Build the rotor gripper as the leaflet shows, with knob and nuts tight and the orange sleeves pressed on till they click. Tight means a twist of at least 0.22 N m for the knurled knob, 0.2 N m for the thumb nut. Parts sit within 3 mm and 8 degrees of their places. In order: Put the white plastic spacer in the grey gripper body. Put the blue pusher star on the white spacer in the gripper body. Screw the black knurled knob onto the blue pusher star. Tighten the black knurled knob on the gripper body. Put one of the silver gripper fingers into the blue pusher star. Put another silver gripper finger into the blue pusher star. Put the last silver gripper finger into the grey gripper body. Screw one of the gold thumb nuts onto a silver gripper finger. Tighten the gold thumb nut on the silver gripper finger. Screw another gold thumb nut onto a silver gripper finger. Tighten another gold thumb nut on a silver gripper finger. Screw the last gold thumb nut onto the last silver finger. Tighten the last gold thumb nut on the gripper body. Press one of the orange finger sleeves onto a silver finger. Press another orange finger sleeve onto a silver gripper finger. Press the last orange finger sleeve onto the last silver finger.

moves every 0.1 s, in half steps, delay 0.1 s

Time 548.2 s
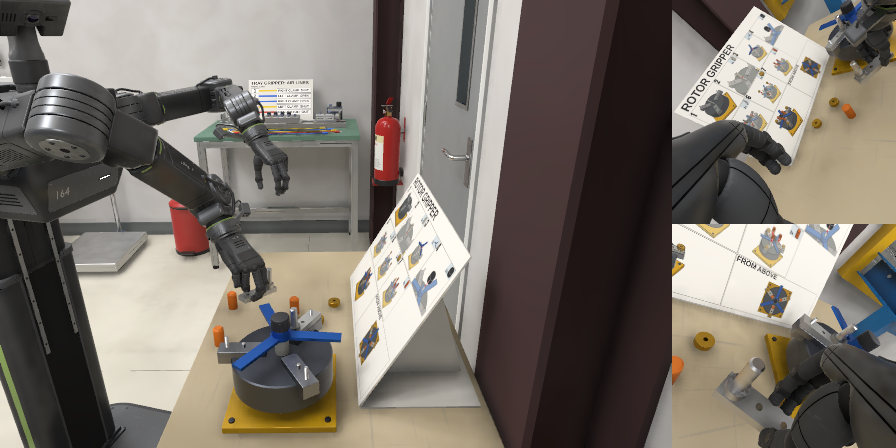C522 R458612441501600500573499432017t513522604i520552606m506552605r492534549l482534544e410522402 L460582512500600500423500564055t513495604i520427606m506427605r492466556l482467550e412537596

R521420455500454500500e444472424
R527434441500454500500e442492420
R534450426500454500500e441516413
R540460415500454500500e444528418
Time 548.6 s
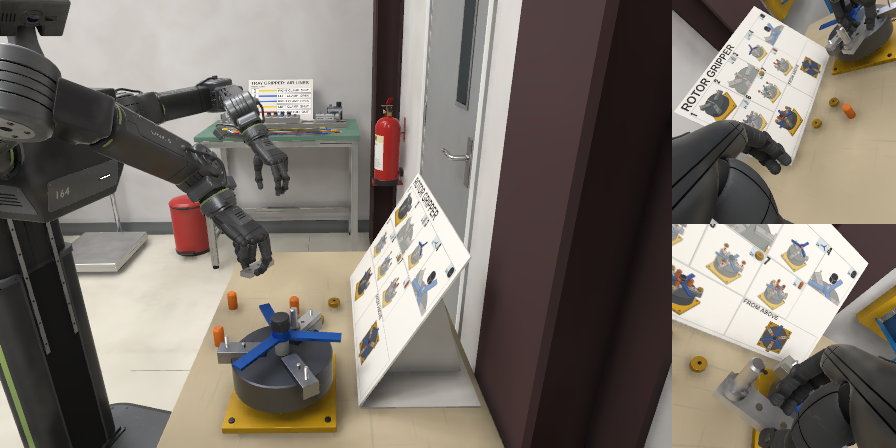C522 R462595434500600500591500459017t513522604i520552606m506552605r492536547l482535543e400515389 L460582512500600500423500564055t513495604i520427606m506427605r492466556l482467550e412537596

R544472402500456500500e448528431
R547482393500454500500e454522447
R552486389500454500500
R552488389500454497500
